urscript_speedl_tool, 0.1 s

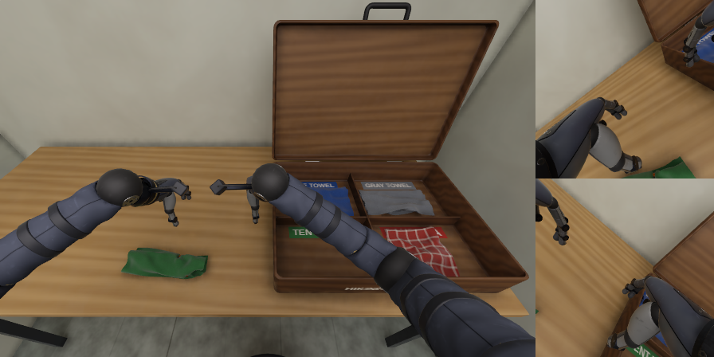R -41 501 389, -8 100 -4, -15 3 99, 78, tips 15 0 125, 24 93 125, 6 93 125, -10 40 66, -21 39 60. L -248 502 380, 7 100 -2, -3 -2 -100, 78, tips 15 0 124, 23 -93 125, 6 -93 125, -10 -40 66, -21 -39 59. Base. Head 0 45. Camera 686, 0 71 71, 100 0 0

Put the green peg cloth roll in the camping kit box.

speedl(in_tool([0.149, -0.065, 0.033, -0.02, -0.03, 0.20]), a=5) # right
rq_move(49) # right
set_thumb([0.000, 0.000, 0.000]) # right
set_index([0.000, 0.000, 0.000]) # right
set_middle([0.000, 0.000, 0.000]) # right
set_ring([0.000, 0.000, 0.000]) # right
set_little([0.000, 0.000, 0.000]) # right
speedl(in_tool([-0.148, 0.052, 0.008, -0.04, -0.03, 0.15]), a=5) # left
rq_move(47) # left
set_thumb([0.000, 0.000, 0.000]) # left
set_index([0.000, 0.000, 0.000]) # left
set_middle([0.000, 0.000, 0.000]) # left
set_ring([0.000, 0.000, 0.000]) # left
set_little([0.000, 0.000, 0.000]) # left
set_base([0.000, 0.000, 0.00])
set_head([0.00, 0.00])
